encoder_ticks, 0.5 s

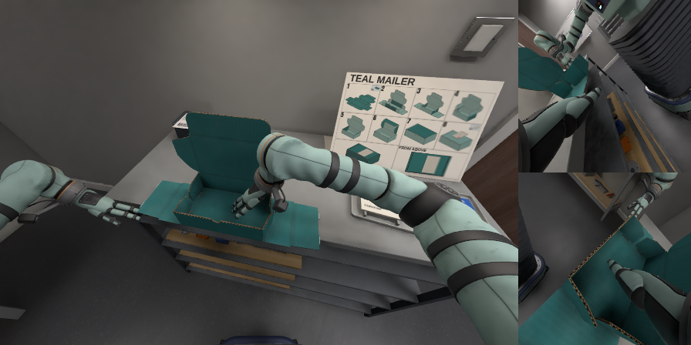R joints 82 36 -55 106 109 -107 42, 453 -10 864, -9 -34 -94, 27 90 -35, 25, tips 47 87 62, 23 121 81, 4 129 86. L joints 34 75 -18 78 152 -106 -57, 468 415 803, 0 -10 -99, 3 99 -10, 24, tips 46 -88 62, 22 -121 81, 4 -129 86. Torso joints 156. Base. Head 0 31. Camera 208 2 1270, 70 0 -71, 0 -100 0
2975,2454,1425,3255,3292,825,2528,25,47,87,62,23,121,81,4,129,86,2432,2896,1845,2935,3781,840,1400,24,46,-88,62,22,-121,81,4,-129,86,156,0,0,2048,2047,2406

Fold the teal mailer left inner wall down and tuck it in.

2989,2446,1401,3234,3313,805,2536,10,47,87,62,23,120,81,5,114,99,2447,2914,1842,2946,3798,827,1420,24,46,-88,62,23,-121,81,4,-130,85,156,0,0,2048,2046,2406
